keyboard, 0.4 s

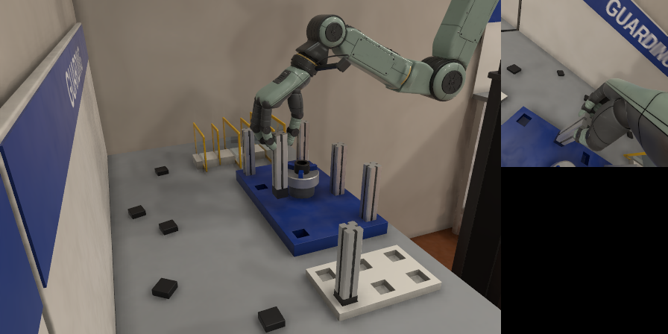R 56 318 863, 1 100 0, -94 1 -34, 24, tips 20 34 149, 27 77 150, 5 78 150, -16 71 145. Base. Camera 532, -1 41 91, 100 4 0

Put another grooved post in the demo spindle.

> a30 f6 w76 x15
